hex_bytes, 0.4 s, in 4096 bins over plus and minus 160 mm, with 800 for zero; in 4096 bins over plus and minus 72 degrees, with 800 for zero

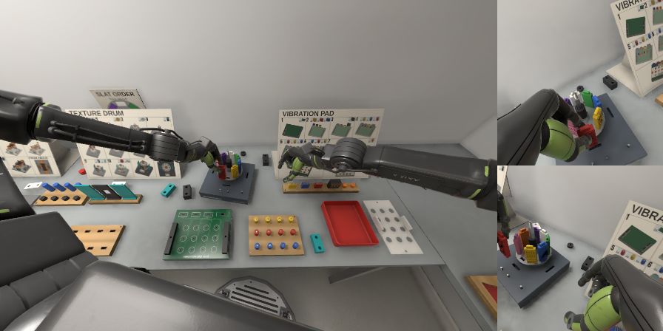R 120 446 362, -41 91 -7, -18 0 98, 28, tips 15 17 124, 15 77 125, 6 43 74, -10 40 66, -21 39 59. L -103 452 390, 38 92 -7, -17 -1 -99, 1, tips 16 -34 124, 16 -55 126, 6 -45 63, -10 -43 56, -22 -41 51. Base. Camera 610, 0 75 66, 100 0 0

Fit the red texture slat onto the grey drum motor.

800800800800800800B578008008008008008008008008008008008008008008007E16FB8D2800800800FFF800800800800800800800800800800800800800800800800800800
